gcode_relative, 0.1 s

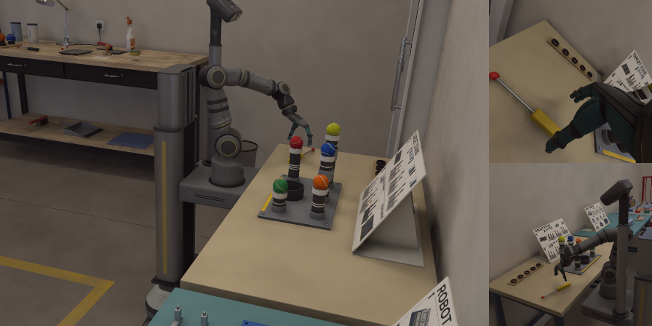R 310 180 89, -1 -3 -100, 94 -33 0, 81, tips 13 -9 104, 18 87 105, 3 88 105. Base. Camera 585 -1716 701, -24 90 -36, 96 28 5

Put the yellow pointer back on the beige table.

G91 G1 X0.0 Y-0.4 Z7.1
